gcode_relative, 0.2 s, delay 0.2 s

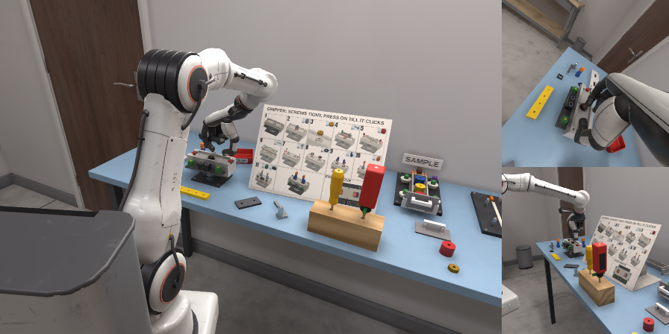R 619 -43 934, 2 3 -100, 48 88 4, 18, tips 24 39 154, 25 94 157, 9 62 106, -14 57 94, -30 55 84. Base. Camera -353 -218 1391, 89 6 -46, 8 -100 2

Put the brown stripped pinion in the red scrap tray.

G91 G1 X6.1 Y6.5 Z-4.1 A-0.2 B0.1 C1.2 S17.7
